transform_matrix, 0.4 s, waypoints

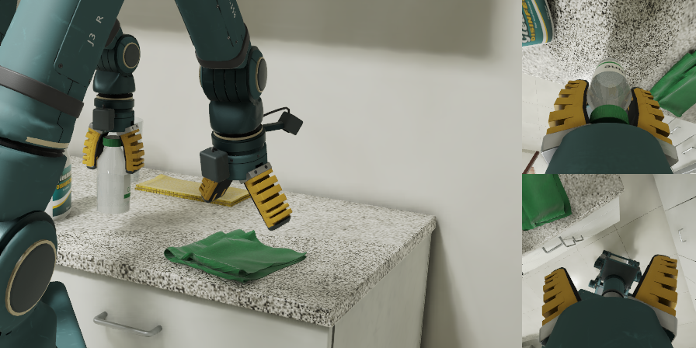R 406 98 1047, 19 18 -97, 45 -89 -8, 85. L 306 535 1016, 0 0 -100, 83 -55 -1, 53. Camera 44 -948 1357, 33 91 -23, 94 -33 5
right matrix: 0.875 0.447 0.185 0.406 0.415 -0.891 0.185 0.098 0.248 -0.085 -0.965 1.047; gripper: 0.085
left matrix: 0.553 0.833 -0.003 0.306 0.833 -0.553 0.004 0.535 0.002 -0.005 -1.000 1.016; gripper: 0.053

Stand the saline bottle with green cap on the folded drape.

right matrix: 0.875 0.447 0.185 0.406 0.416 -0.891 0.184 0.098 0.247 -0.084 -0.965 1.046
left matrix: 0.554 0.833 -0.002 0.419 0.833 -0.554 -0.001 0.435 -0.002 -0.001 -1.000 1.037; gripper: 0.045
